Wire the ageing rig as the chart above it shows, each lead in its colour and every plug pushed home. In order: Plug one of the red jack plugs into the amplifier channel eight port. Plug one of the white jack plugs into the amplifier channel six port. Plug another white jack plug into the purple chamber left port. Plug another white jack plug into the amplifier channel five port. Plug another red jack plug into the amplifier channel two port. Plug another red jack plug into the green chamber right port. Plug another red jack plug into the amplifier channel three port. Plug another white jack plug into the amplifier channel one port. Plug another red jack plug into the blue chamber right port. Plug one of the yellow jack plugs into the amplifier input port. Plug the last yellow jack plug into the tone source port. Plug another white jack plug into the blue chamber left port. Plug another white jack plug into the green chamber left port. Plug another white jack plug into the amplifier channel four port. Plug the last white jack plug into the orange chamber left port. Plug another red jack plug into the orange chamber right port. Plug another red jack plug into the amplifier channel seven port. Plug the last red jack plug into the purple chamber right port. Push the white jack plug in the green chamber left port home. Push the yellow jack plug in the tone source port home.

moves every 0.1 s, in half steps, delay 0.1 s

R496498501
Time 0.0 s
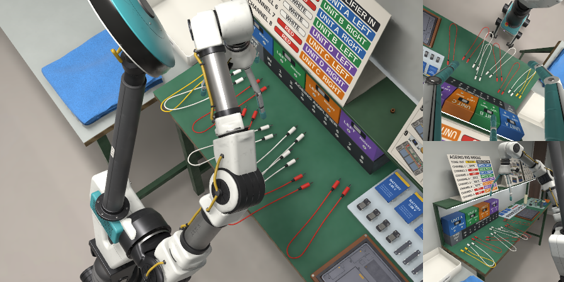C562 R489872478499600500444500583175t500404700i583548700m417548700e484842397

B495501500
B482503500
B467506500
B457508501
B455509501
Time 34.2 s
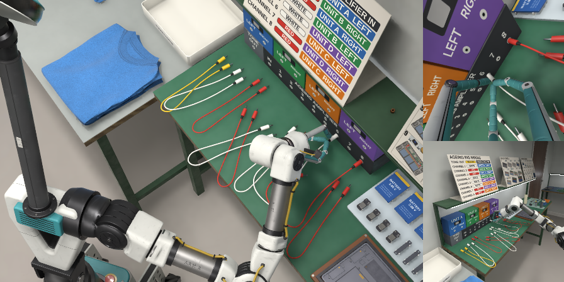C562 R546948478560568543446574460000t500489696i505500697m497499696e487946372

R386484504501516497500t500495504e509470508
R377498509501520497500t500493503i506507502m493507502e515456512
R374504513501520497500t500501501i504504501m496504501e520438521
R371502511501522497500e526418534
R371502511501520497500i501501500e527390542
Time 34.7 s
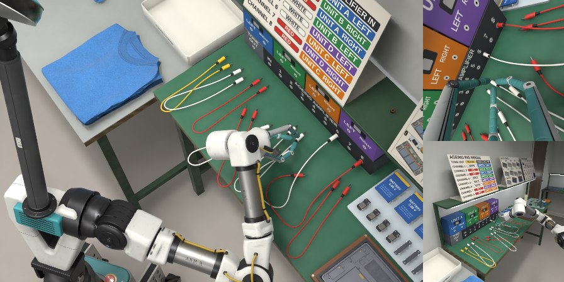C562 R521947479567566535442575468013t500485699i511506699m489506699e490939374

R375500512502520499500e523364556
R384502511500516500500m499500500
R398504511500512500500
R418504508
R438502504501504502500
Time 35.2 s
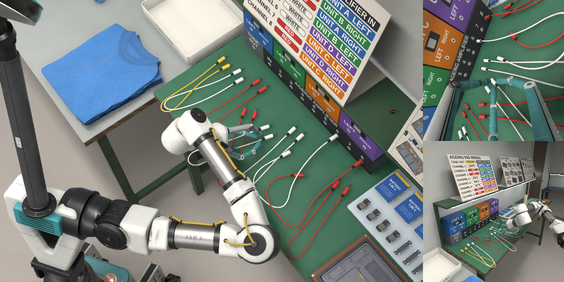C562 R496947481572564526441577476014t500487700i511507699m488507699e494909388

R463500502
hold
hold
R497496499
hold
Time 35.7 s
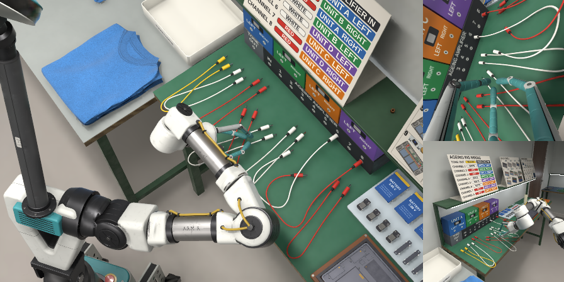C562 R490948482572564526440577477014t500487700i511507699m488507699e494899394

hold
hold
R518506509
R538514519
R554528524
R554534524
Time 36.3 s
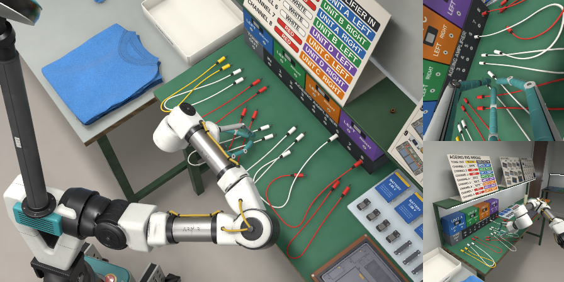C562 R493949483572564526440576477014t500487700i511507699m488507699e494900393

R542538518
R525536511
R509524503
hold
hold
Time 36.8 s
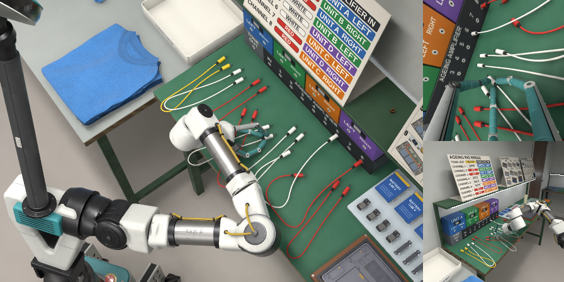C562 R502957487572564526440577477012t500487700i511505699m489505699e495906391

Ri501503501m500503501
hold
Ri501504502m499504502
hold
Ri501505502m499505502
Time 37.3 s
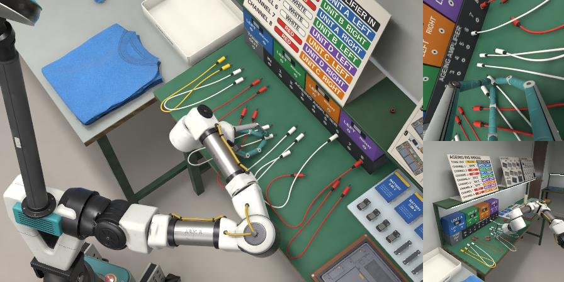C562 R502957487572564526440577477012t500487700i511504699m489504699e495906391

hold
Ri501506502m499506502
Rt500496500i498501500m501501500
Rt500489500i478490490m522490490
hold
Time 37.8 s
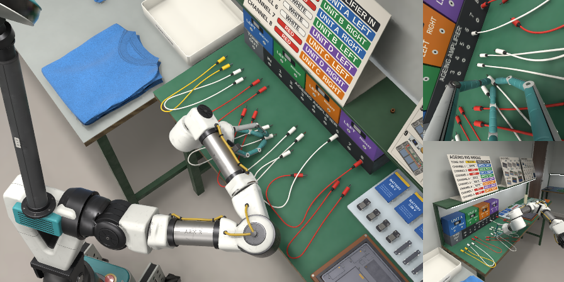C562 R502957487572564526440577477012t500486700i511505700m489505699e495906391

R499498498500502500500i483493492m518493492
Ri484500495m516499495
Rm516500495
hold
hold
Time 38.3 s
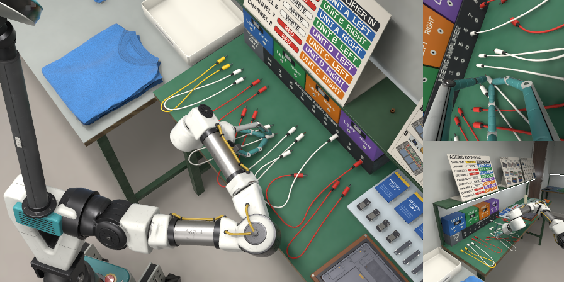C562 R502958487572564525440576478013t500476700i507499697m493499697e495906391

hold
hold
hold
hold
hold
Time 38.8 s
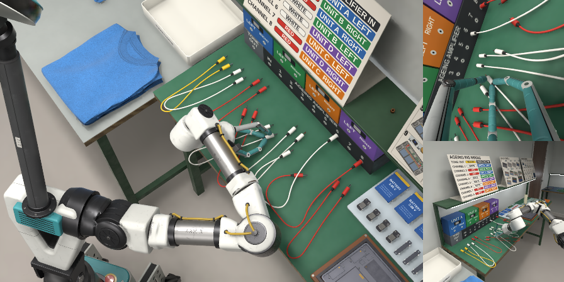C562 R502958487572564525440576478013t500476700i507500697m493500697e495906391

hold
R479484492
R463466483500498500500
R458444470500494500500
R478432459500490500500
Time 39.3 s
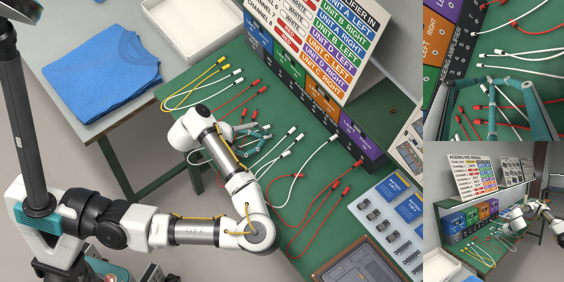C562 R501956486572564525439576478013t500476700i507500697m493500697e494905392

R525436454500486500500
R573446454500484500500
R606456456500482500500e476684428
R616460457499482498500
R616460455499482496500
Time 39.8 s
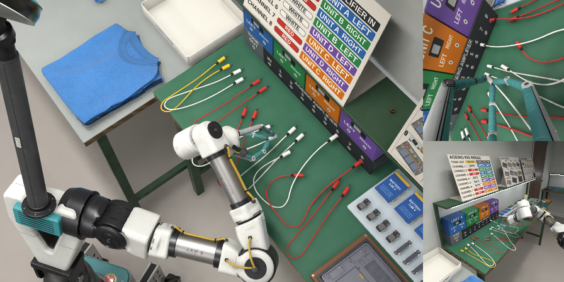C562 R504944478569565532441576472013t500476700i507500697m493500697e493929378

R616456455499482496500
R616456455501484497500
R614456458501486497500
R608462468501490497500
R597470480
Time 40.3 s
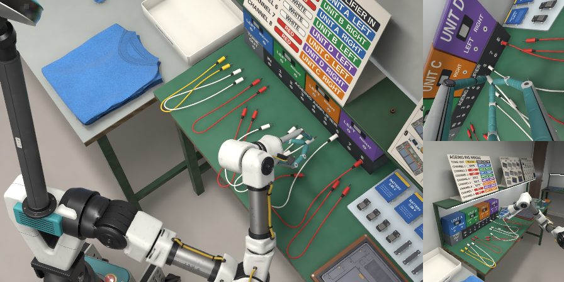C562 R533934468563565542446576463013t500476700i507500698m493500697e487948373

R575480498
R554488510
R529494511
R510496505499500498500
hold
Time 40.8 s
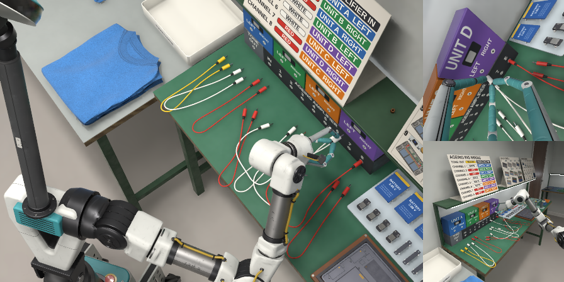C562 R550930467562565544447576462013t500476700i507500698m493500697e488946374

R496496499
hold
hold
hold
R503496503502498499500
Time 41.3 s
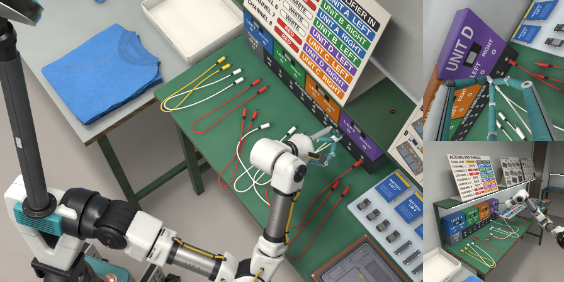C562 R550930467563565544448576462013t500476700i507500698m493500697e488946374

R509496508502496499500
R511498509
R511496509499496498500
R511496507
R509496508
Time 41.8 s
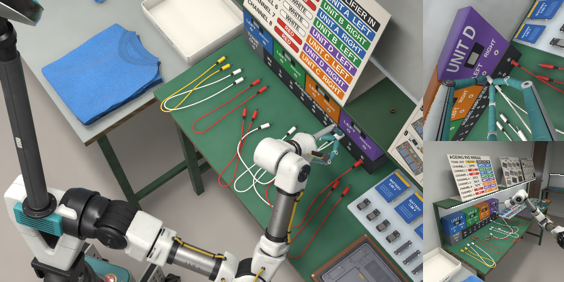C562 R552930469562564545449577461013t500476700i507501698m493500697e488945374

R508494506
R508492506
R506492504
hold
hold
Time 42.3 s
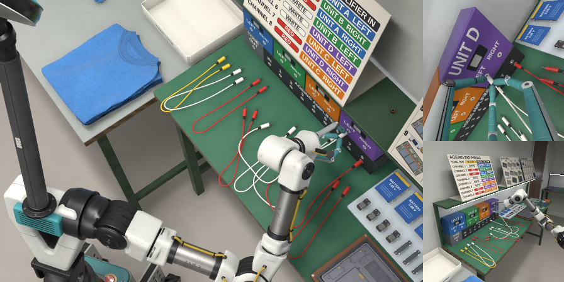C562 R554930470562564545449577461013t500476700i507502698m493501697e489943374

hold
R503494503
R509494508
R514492510
R516492511
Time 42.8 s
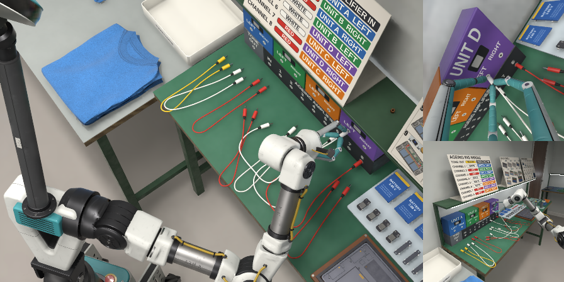C562 R555930471562564545449577461013t500476700i507502698m493502697e489942375

R516492511
R517492513
hold
R506496506i484491494m516491494
R497502499i484488493m516488493
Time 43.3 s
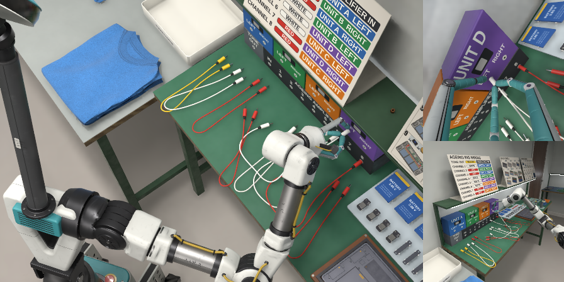C562 R557928472561565545449576460018t500476700i507509698m493508698e490939375

R489506493
R489506493i484491494m516491494
R492500496i484495495m516496495
hold
hold
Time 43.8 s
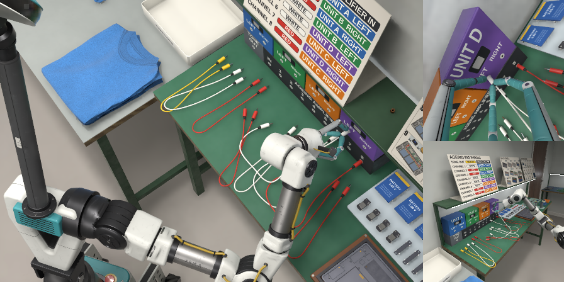C562 R556930471562564545449577461013t500476700i507502698m493502698e489942375

hold
Rt500506500i502503501m498503502
R495494497t500511500
R482482491t500509497i489495496m510496496
R466470486t500516493i475486488m525487488
R437464494500504500500t500501501i504503501m495504501
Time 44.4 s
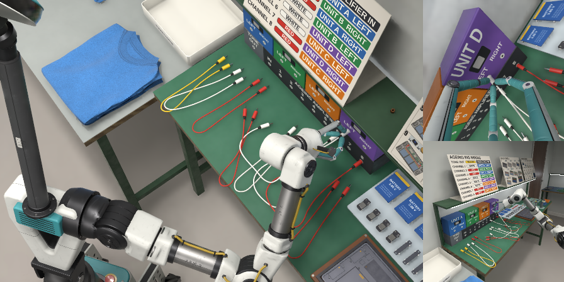C562 R555929471562564545449577461008t500485699i508504699m493503699e489942375

R413468510500508500500t500498503
R397490526500512500500m492508502
R391512534500516500500
R392530538501516502500
R393536540501518502500
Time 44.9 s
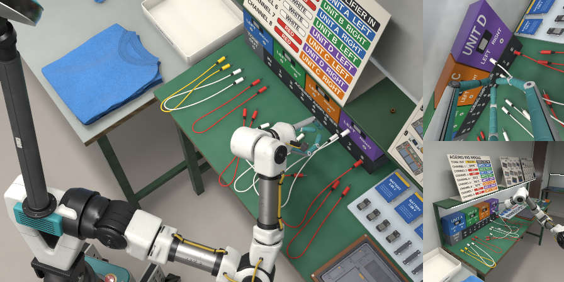C562 R537925474565564541447577465014t500487699i512507700m489507699e491937376

R392540538499518503500
R392542536499518503500
R392542536499516503500
R394544535501516502500
R394544535501516502500e502378569
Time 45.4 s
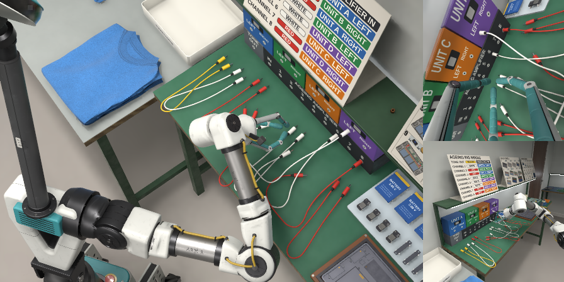C562 R517934481570564533443577471014t500487699i512507700m488507699e494919381

R396546535501514502500e496384583
R403542532501510502500e492404589
R417536528501508502500
R435526520
R452518514
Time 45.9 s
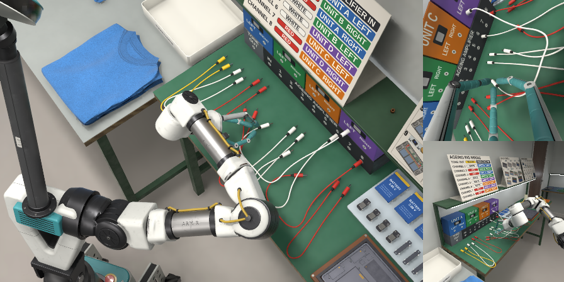C562 R493945489573564525440577478014t500487699i512507700m488507699e493893400

R471510508
hold
hold
hold
R497496499
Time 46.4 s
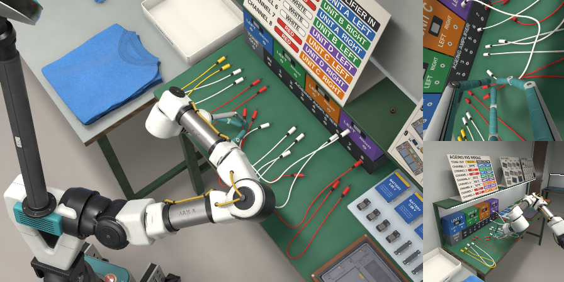C562 R487948492573564524439577479014t500487699i512507700m488507699e491887407

R500498500
R518506509
R539516516
R556528523500502500500
R559536525
R545538521
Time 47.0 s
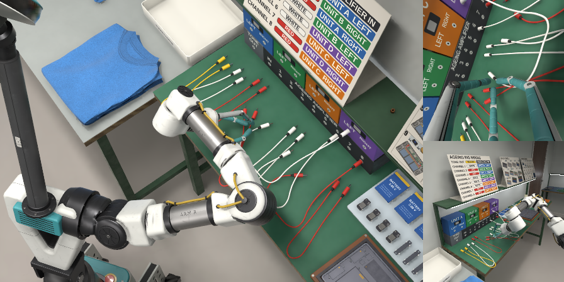C562 R493951494573565523439576479014t500487699i512507700m488507699e492890406

R529534511
R512522504
hold
Rm499501501
hold
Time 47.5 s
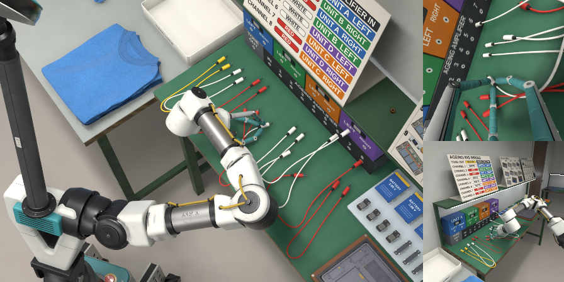C562 R500957497573564523439577480012t500487699i512505699m489505698e493893406

Ri500504501m498503502
hold
Ri500505501m497504502
hold
Ri500506501m496504502
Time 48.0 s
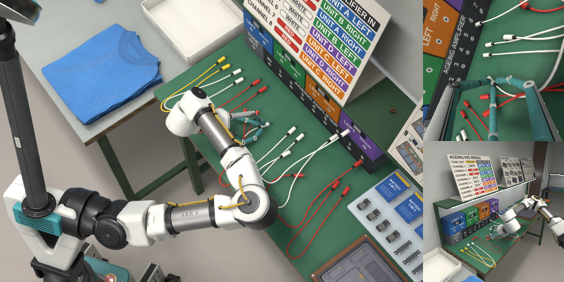C562 R499957497573564523439577480012t500487699i512504699m490505699e493893405

Rm496505502
hold
Rt500489500i478491490m521490490
Ri477490490m522489490
Ri482491492
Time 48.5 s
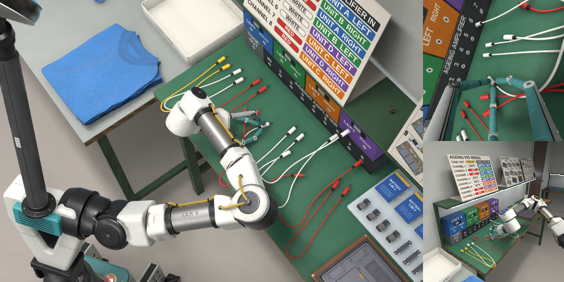C562 R500957497573564524439577479010t500484700i508504698m491504698e493894405

Ri484498495m518498494
Ri485501495m516501495
Ri484500495
hold
hold
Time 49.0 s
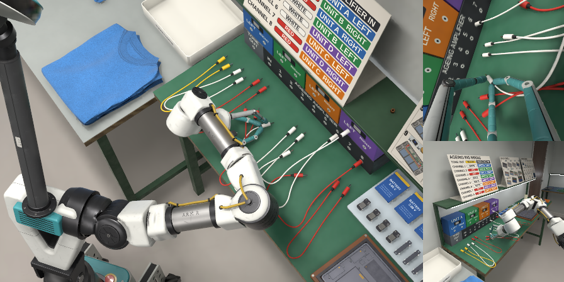C562 R500958497573564523439576479012t500476699i508501697m494499697e493894405

hold
hold
hold
R501476496
R508456493500496500500
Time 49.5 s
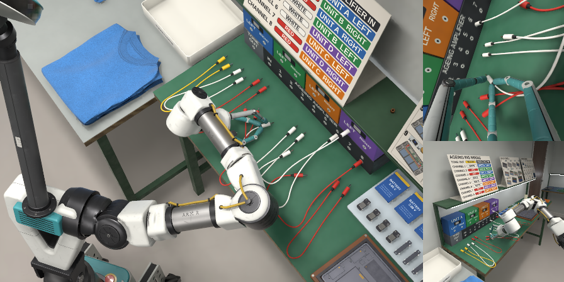C562 R500958497573564523439577479013t500476699i508501697m494499697e493894406

R534442480500490500500
R563446467500482500500
R589460458500474500500
R603476455500470500500
R607494454499470498500e480696403
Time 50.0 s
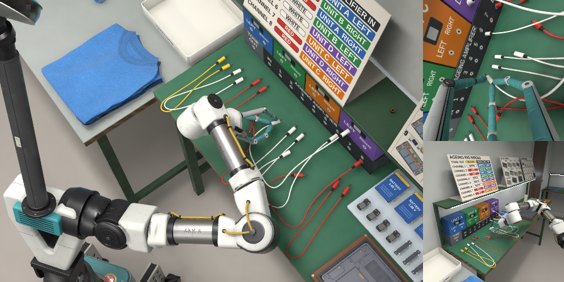C562 R509948493570565530441576473012t500476699i508501697m494499697e494907389

R606506456499472498500
R593522463501480496500
R575528477501486496500
R554524497
R537512511
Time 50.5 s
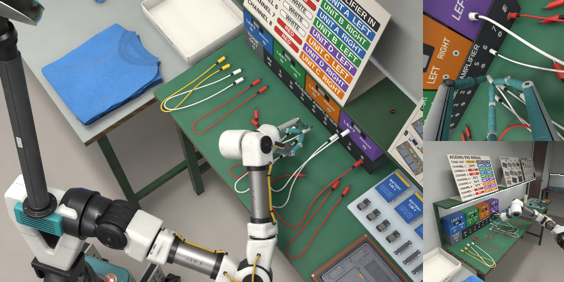C562 R531950485563565543447576463012t500476699i508501697m494499697e489942373

R519504513
R506498506
hold
hold
hold
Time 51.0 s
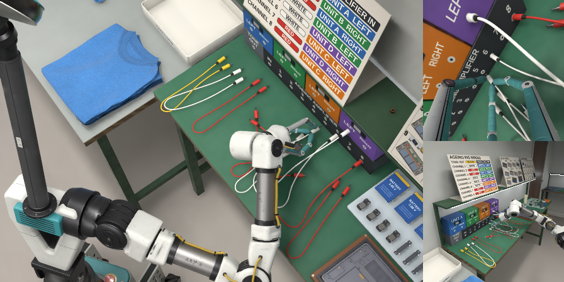C562 R537952487563564543448576462012t500476699i508501697m494499697e489942373

hold
hold
R503496503502494499500
R508496506501488497500
R513496506
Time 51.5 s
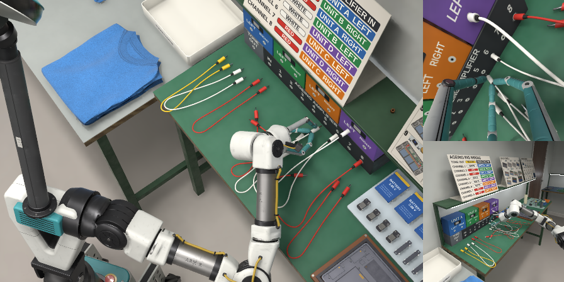C562 R537952487562564545449577461012t500476699i508501697m494499697e489942373

R513496506
R511496507
R508496506
R506496506
R508494506
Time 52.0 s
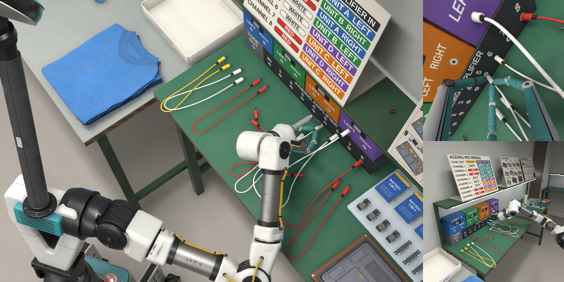C562 R540952489561564547451577460012t500476699i507501697m494499697e488943373

hold
hold
hold
hold
hold
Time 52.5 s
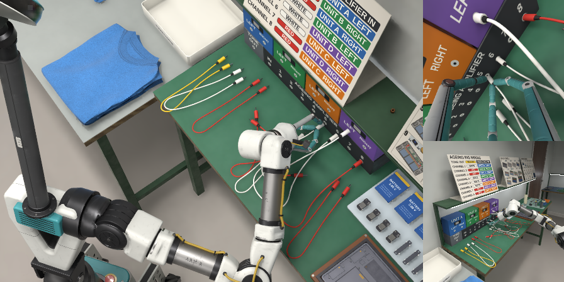C562 R541952489561564547451577460013t500476699i507502697m494501697e489942373

R505494503
R511492507
R514490510
R515490512
R516492511502500499500
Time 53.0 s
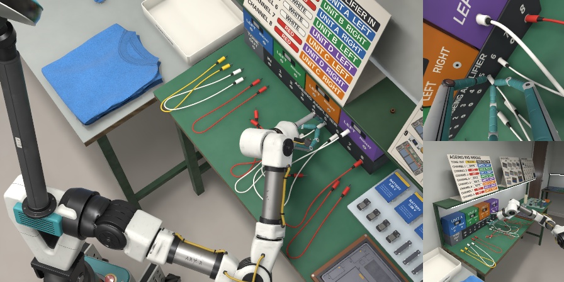C562 R542951490561564547451577460014t500476699i507505698m493504697e489940374

R516492511m517493494
R513492508i484492494
R508494506
R499500498i484489493m517490492
R491506492i484488493m517489492
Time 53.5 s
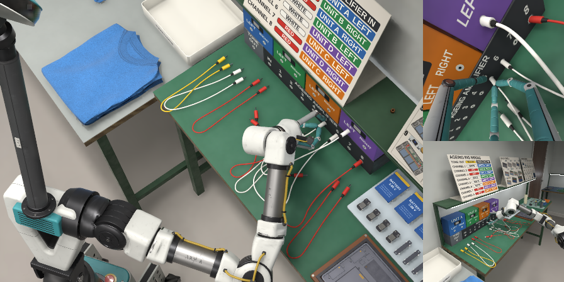C562 R543950491561564547450577460017t500476699i507508698m493507698e490939375

R489506493i484490493
hold
hold
R497496499
hold
Rt500503500i503504502m496505503
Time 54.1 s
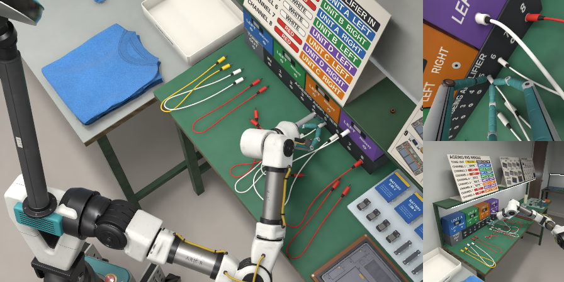C562 R542952491561563548451577460013t500476699i507502697m494500697e489941374

Rt500508500
R495494497t500503499i498501500m501502500
R484482489t500513495i481490492m519491492
R470466480498496501500t500526489i465480481m536480481
R463462478496484501500t500528489i464480480m536481480
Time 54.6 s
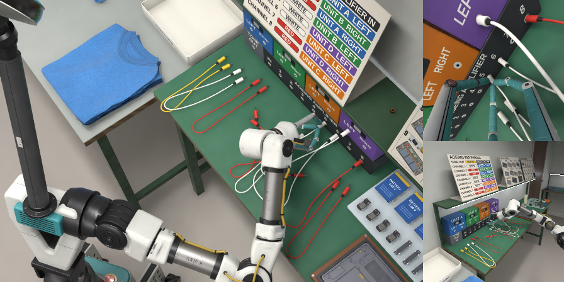C562 R541950490561563548451577460002t500487696i505500697m496499697e489941374

R465468482494470500500t500519493i472488485m527489485
R469480489492460501500t500496504i508508503m492509503
R470486493492456501500
R472490497492456501500t500495504
R472492499492456501500
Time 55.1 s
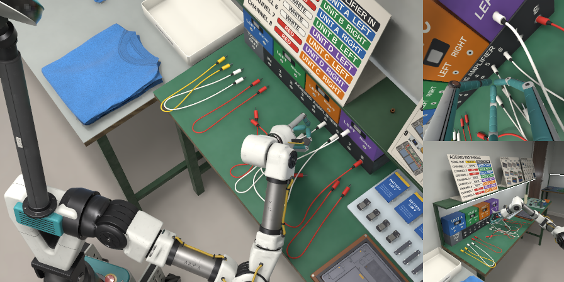C562 R534946488549566557461575447005t500489698i507504698m493504698e487946372

R474492498492456501500
R477492499492456501500e499498498
R477492499492456503500e502492499
R477492499492456503500e504486501
R477494499492456501500
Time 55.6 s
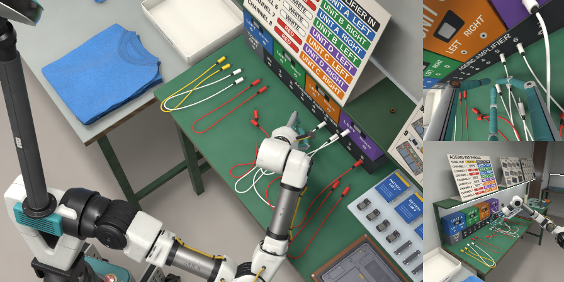C562 R526945488525571566483570431013t500486700i511506699m489507699e487947372

R477492501492456501500
R477492501492456501500
R477492501492456501500
R477492501492456501500
R475492502492458501500
